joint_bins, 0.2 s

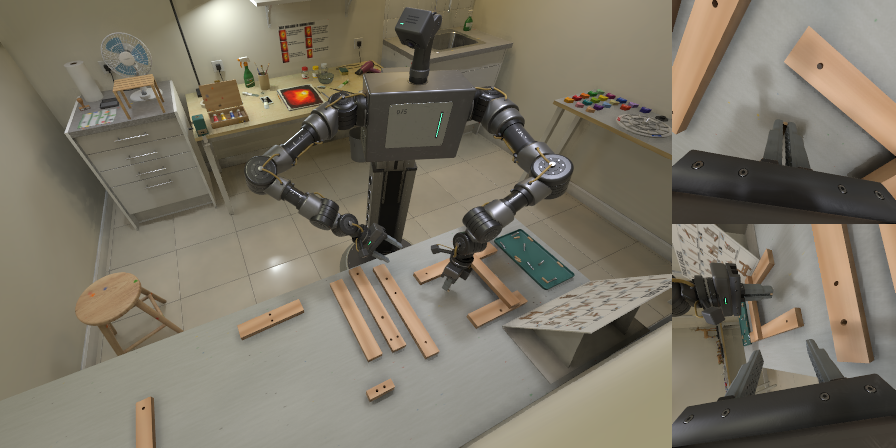R joints 75 51 -108 117 -15 0 -48, 452 -113 127, 14 80 -58, 24 -59 -77, 60. L joints 86 11 -112 85 -58 -6 -152, 554 69 54, 11 -12 -99, -70 70 -16, 6. Torso joints 782. Base. Camera 1104 -331 975, -69 2 -73, 6 100 -2

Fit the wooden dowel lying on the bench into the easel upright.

128 128 128 128 128 128 128 140 118 146 143 134 142 144 136 0 128 128 128 128
